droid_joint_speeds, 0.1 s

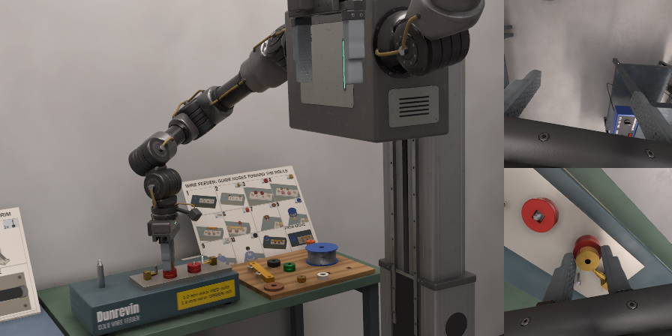R joints 37 57 -65 101 -73 -30 154, 380 -401 893, 0 0 -100, 50 86 0, 32. L joints -13 136 17 108 -72 42 127, 411 481 1386, 0 0 -100, 0 100 0, 110. Torso joints 935. Base. Camera 849 1226 1417, -40 -90 -17, -91 41 -5

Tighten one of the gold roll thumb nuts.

[0.00, 0.00, 0.00, 0.01, 0.00, 0.00, 0.00, 0.65, 0.01, 0.00, 0.00, 0.01, 0.00, 0.00, 0.00, 0.00, 0.000, 0.000, 0.000, 0.00]
